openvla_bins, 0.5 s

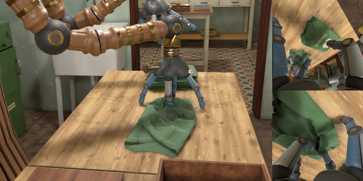R 132 44 1293, 3 95 30, 28 -30 91, 0, tips 0 -12 177, 115 0 177, 0 8 174, -116 0 177. L 112 -226 1503, 23 96 14, 24 -20 95, 89, tips 0 54 179, 144 0 159, 0 -54 179, -146 0 158. Camera 500, -3 -94 -34

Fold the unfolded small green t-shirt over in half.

127 106 117 146 129 124 0 128 128 128 128 128 128 128 128 128 128 128 128 128 128 128 128 128 128 117 128 128 128 128 128 128 128 128 128 128 128 128
